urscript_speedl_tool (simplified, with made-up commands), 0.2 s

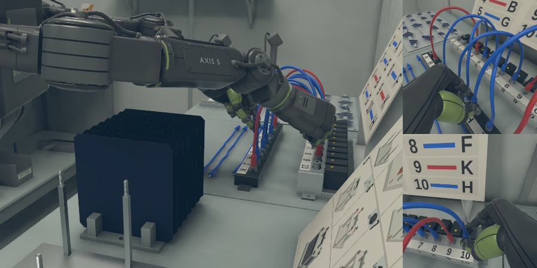R 229 266 840, 23 76 61, 93 1 -37, 0, tips 15 36 124, 16 56 125, 7 45 63, -10 43 56, -22 41 51. L 124 284 973, 48 79 -38, -60 -2 -80, 0, tips 16 -38 124, 16 -58 126, 7 -45 63, -10 -43 56, -22 -42 51. Base. Camera 391, 1 31 95, 100 -2 0

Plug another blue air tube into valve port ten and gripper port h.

right: speedl(in_tool([-0.016, 0.033, 0.055, 0.00, 0.00, 0.00]), a=5)
right: rq_move(254)
right: set_thumb([0.000, 0.000, 0.000])
right: set_index([0.000, 0.000, 0.000])
right: set_middle([0.000, 0.000, 0.000])
right: set_ring([0.000, 0.000, 0.000])
right: set_little([0.000, 0.000, 0.000])
left: speedl(in_tool([-0.004, -0.003, 0.080, 0.17, 0.00, -0.23]), a=5)
left: rq_move(255)
left: set_thumb([0.000, 0.000, 0.000])
left: set_index([0.000, -0.005, 0.003])
left: set_middle([0.000, 0.000, 0.000])
left: set_ring([0.000, 0.000, 0.000])
left: set_little([0.000, 0.000, 0.000])
set_base([0.000, 0.000, 0.00])
